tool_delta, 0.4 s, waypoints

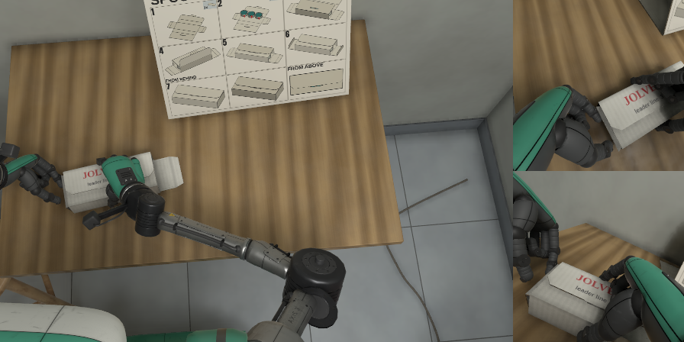R -325 1207 421, -43 89 12, -27 -26 93, 56, tips 14 -2 125, 15 93 127, 6 45 62, -10 43 56, -22 41 51. L -423 1198 398, 57 74 -35, 5 -45 -89, 18, tips 15 -23 124, 14 -70 125, 6 -43 74, -10 -40 66, -21 -39 59. Base. Camera 1241, 0 94 35, 100 0 0

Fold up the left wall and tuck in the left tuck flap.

R499499504499500500486t504551494i503456496m500500500r500500501l501500500 L504499502499500500499t500500500i502500501m500500500r500500499l500500500 B500501500
